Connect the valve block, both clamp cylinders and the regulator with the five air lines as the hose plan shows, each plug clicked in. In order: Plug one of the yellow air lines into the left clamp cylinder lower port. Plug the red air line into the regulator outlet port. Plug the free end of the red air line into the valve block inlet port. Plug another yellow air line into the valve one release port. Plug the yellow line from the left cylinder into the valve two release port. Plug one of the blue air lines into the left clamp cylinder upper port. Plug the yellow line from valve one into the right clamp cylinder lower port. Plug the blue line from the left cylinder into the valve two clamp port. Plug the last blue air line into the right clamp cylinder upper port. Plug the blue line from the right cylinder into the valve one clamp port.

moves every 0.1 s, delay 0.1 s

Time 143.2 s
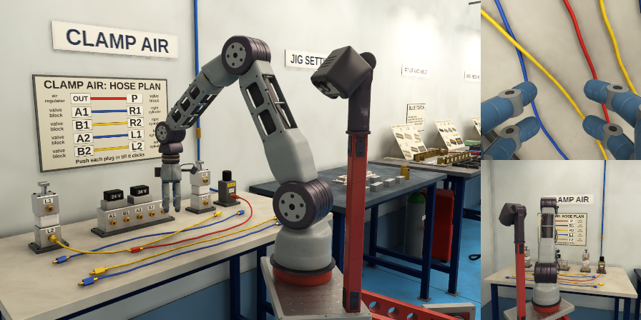C509 R441586569498600500528501404040t518472646i518528646m482528646r482472646e505468526

R468506453499485501500
R475514463499489501500
R482522473499492501500
R489524486
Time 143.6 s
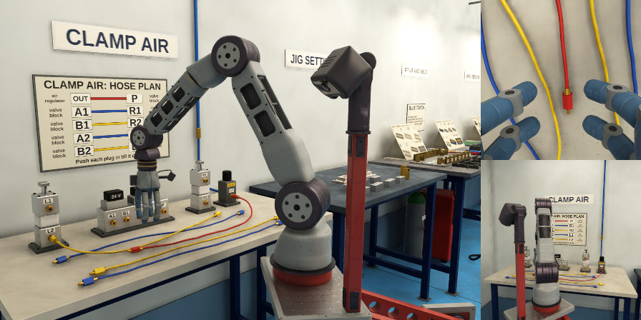C509 R427589549497600499549500413040t518472646i518528646m482528646r482472646e498469520

R496521495499498500500
R499512499
R500504500
hold
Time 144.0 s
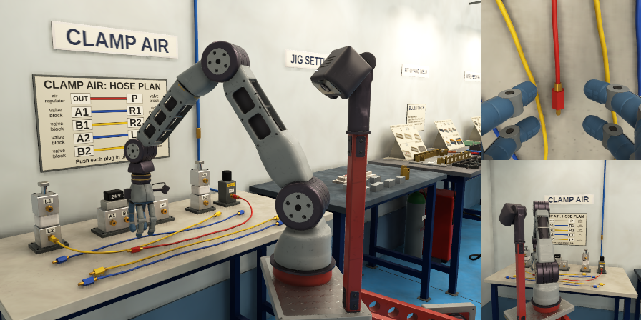C509 R424598545497600498553500415040t518472646i518528646m482528646r482472646e492473520

hold
R500509501501501500500t500501500i500499500m500499500r500501500
R500518501501502499500t500504500i500495500m500496500r500504500
R499523501500502499500t500504500
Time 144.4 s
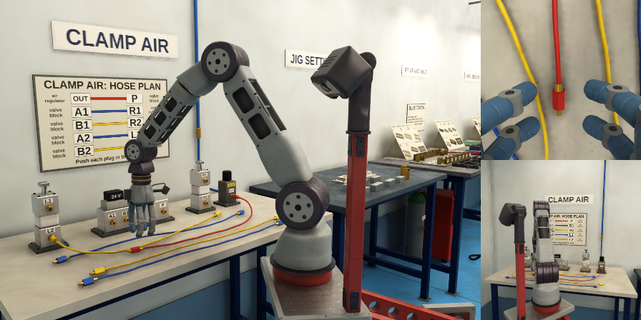C509 R425599545497600498552500415040t518472646i518528646m482528646r482472646e491473520

R499523501500502500500t500504500i500495500m500496500r500504500
R500521501t500504500i500496500m500496500r500504500
R500516500t500504500i500496500m500496500r500504500
R500509500t500504500i500496500m500496500r500504500
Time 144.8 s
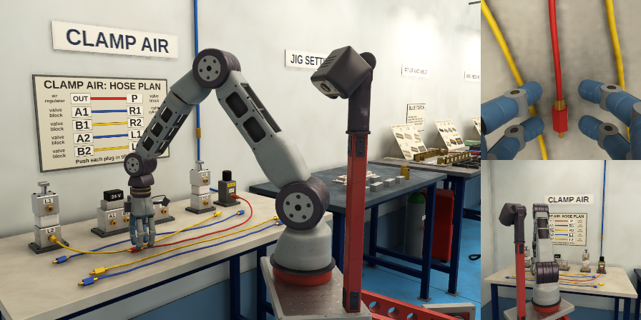C509 R424609545498600499550500413029t518477646i518523646m482523646r482477646e485477523

R500505500t500504500i500496500m500496500r500504500
Rt500504500i500496500m500496500r500504500
R500501500t500504500i500496500m500496500r500504500
Rt500504500i500496500m500496500r500504500
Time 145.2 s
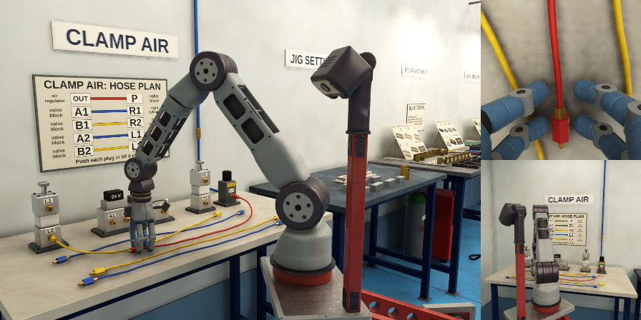C509 R424612545498600499550500413020t518482646i518518646m482519646r482481646e484478523

Rt500504500i500496500m500496500r500504500
Rt500504500i500496500m500496500r500504500
Rt500504500i500496500m500501500r500499500
Rt500504500i500495500m500501500
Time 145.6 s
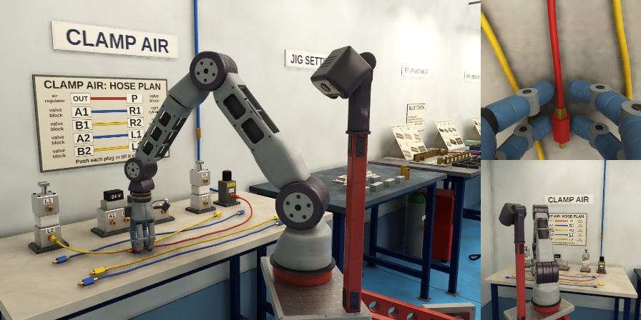C509 R424612545498600499550500413010t518487646i518513646m482516647r482484647e484478523

Rt500504500i500495500
Rt500504500i500495500
Rt500505500i500495500
Rt500506500i500494500
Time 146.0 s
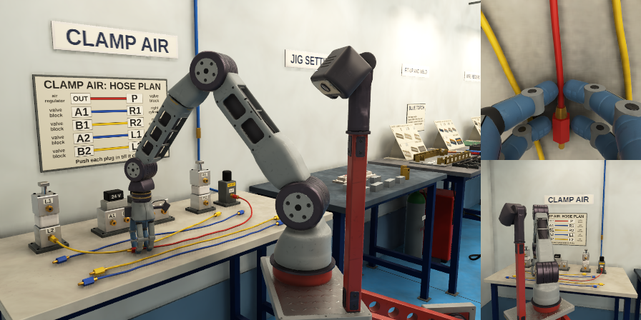C509 R424612545498600499550500413003t518491647i518510647m482517647r482483646e484478523

Rt500503499i500497499m500498500r500501500
Rt500516492i500477489m500479492r500520492
Rt500529482i500461473m500462478r500537479
Rt500537474i500451460m500454466r500546467
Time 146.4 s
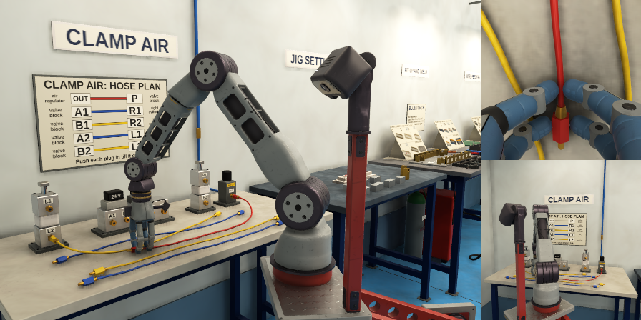C509 R424612545498600499550500413003t518491648i518510648m482515646r482485646e484478523

Ri500452460m500455467r500545468
Ri500452461
hold
hold
hold
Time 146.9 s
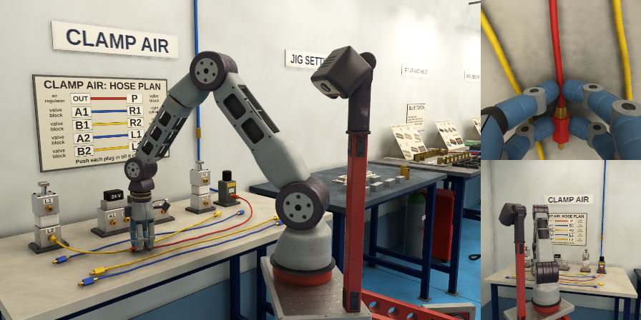C509 R424612545498600499550500413001t518492648i518509647m482513646r482487645e484478523

R500499500
R500492500
R500481500
R501466504500502499500
R504457510500507499500
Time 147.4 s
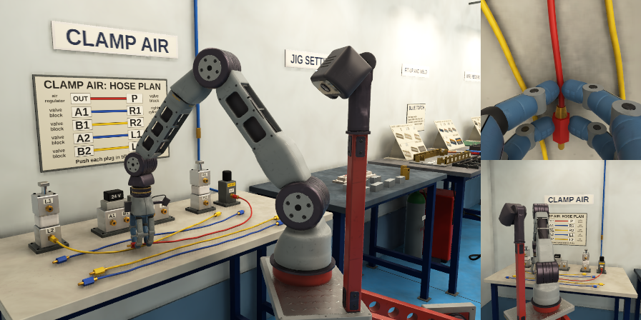C509 R425606546498600499549500413001t518492648i518509647m482513646r482487646e486477522

R511460528500519499500
R517470545500532499500
R520484556500539499500
R521495559500540498500
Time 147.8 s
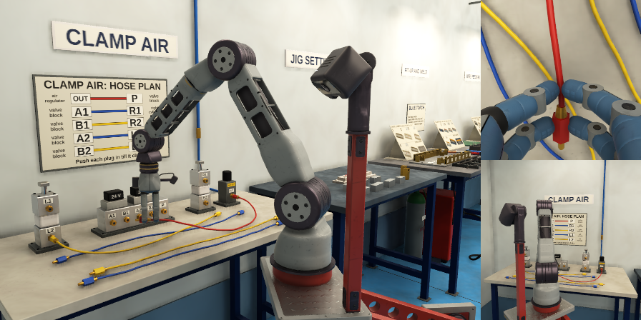C509 R430590560499600499516500401001t518492648i518509647m482513646r482487645e496471524

R522501560500541498500
R522501559500541498500
R519504557500538498500
R515510554500534499500
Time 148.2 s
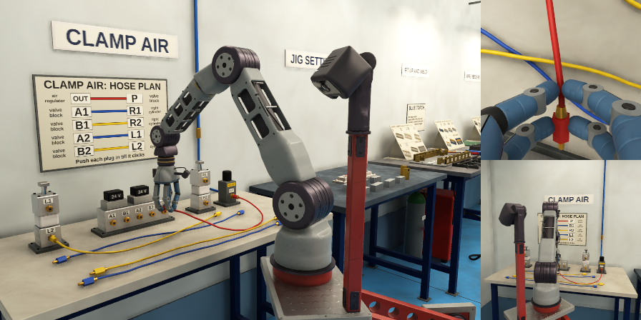C509 R439590586501600499456499410001t518492648i518509647m482513646r482487645e499474535

R508518543500525499500
R501524532500516499500
R496524520501508500500
R495519511501503500500
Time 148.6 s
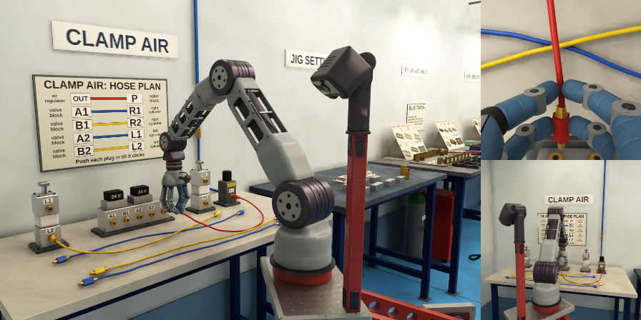C509 R442599603502600497429499430001t518492648i518509647m482513646r482487645e496481548

R496510504
R498504501
hold
hold
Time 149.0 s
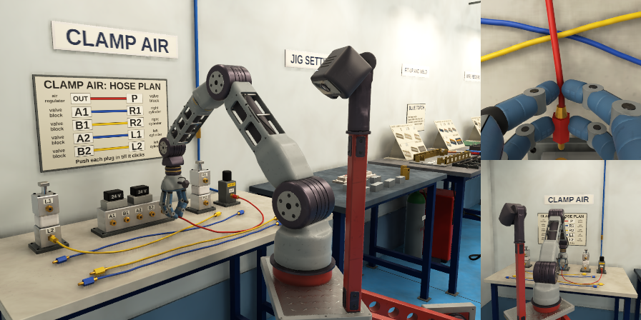C509 R441602605502600498428500431001t518492648i518509647m482513646r482487645e493485551

hold
R497499504499500499500
R494498508
R493500508499501499500
R494500506
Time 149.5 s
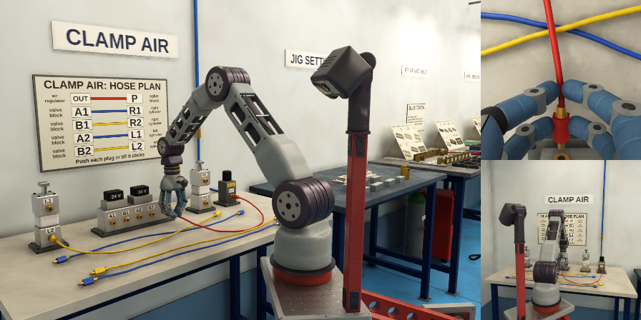C509 R440602607503600497428500431001t518492648i518509647m482513646r482487645e492486552

R495500505500500500500
R496500505
R496501504
R496500504
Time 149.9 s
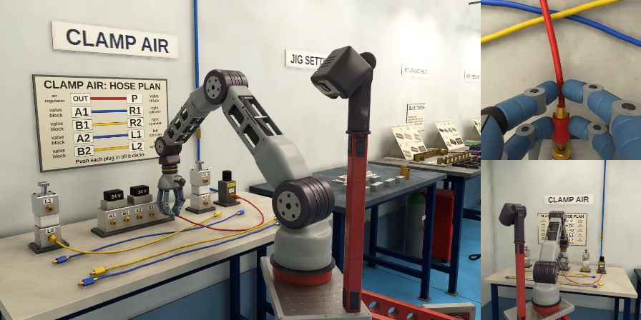C509 R437602609503600497428500431001t518492648i518509647m482513646r482487645e490488554

R496499505
R495499506
R494500506
R494500506
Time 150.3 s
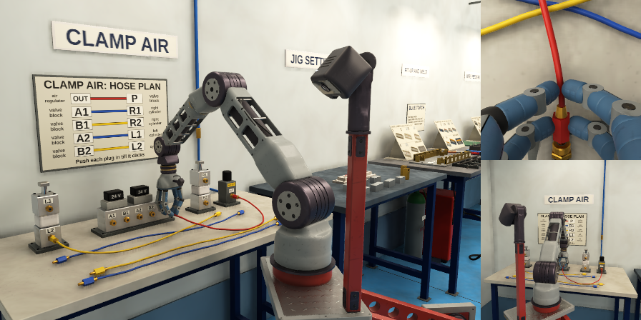C509 R436602610503600496428500431001t518492648i518509647m482513646r482487645e489490555

R493499507
R493499508
hold
hold
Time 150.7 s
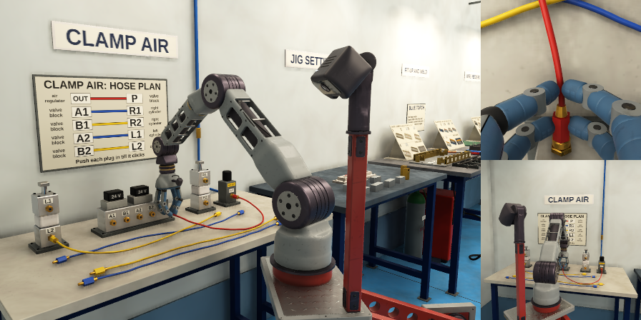C509 R435602612504600496428500431001t518492648i518509647m482513646r482487645e488491556

R497499503
R499499501
R501499499
R501499499
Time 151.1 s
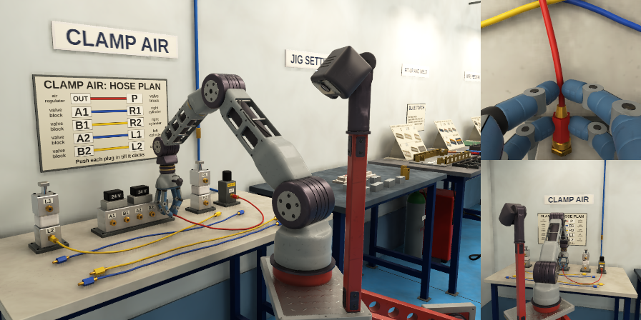C509 R435602611503600497428500431001t518492648i518509647m482513646r482487645e489491556

R501499499
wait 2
Rt501532478i500457466m500459472r500540473
R500499500t501513490i500478485m500478488r500521489
Rt501490498i500507497m500504499r500495499
Rt501481500i500519500m500514501r500486501
Rt500479501i500522501m500516501r500484501
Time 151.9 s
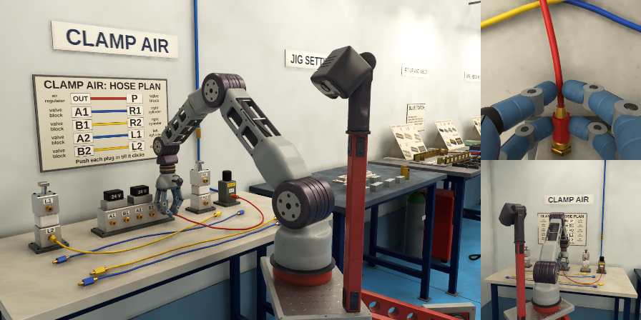C509 R435602611503600497428500431003t518490645i518509646m482514646r482485645e489490555

Rt500487501i500516501
Rt500497500i500506500m500505500r500495500
R500499500r500500501
R502491497i500499500m500499500r500501500
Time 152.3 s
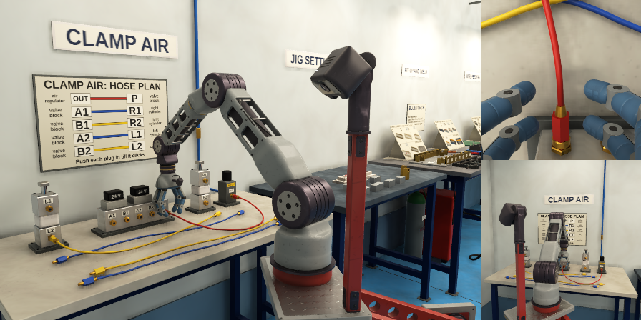C509 R435602611503600497428500431042t518471647i518529646m482529647r482471646e489490555

R503480493500499500500t500501500r500501500
R501469482500494500500
R497464469500488500500
R491473451501480501500
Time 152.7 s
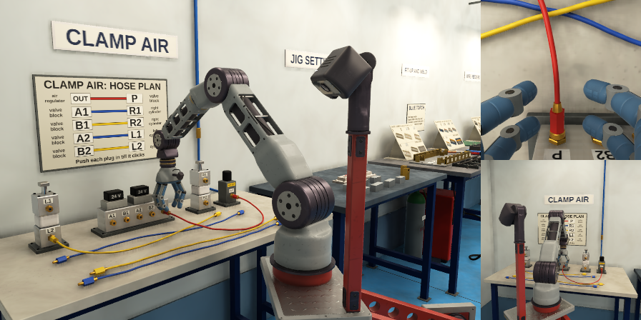C509 R436594608503600497430500428040t519472647i518528646m482528646r482472646e492485551

R486487438501473501500
R482496431500470501500
R481499430500470501500
R481500430500469502500
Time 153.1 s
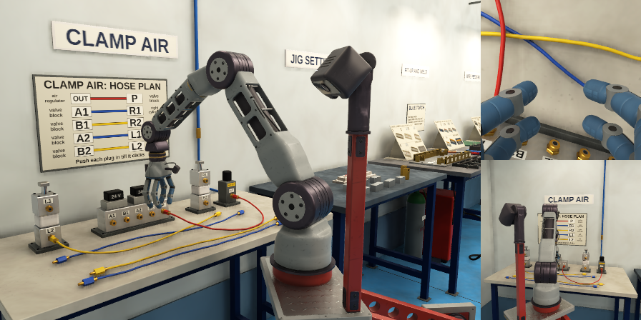C509 R430586583502600499461500408040t519472647i518528646m482528647r482472646e494476535

R482499431500469502500
R482499431499470501500
R481500430499470501500
R481501431499469502500
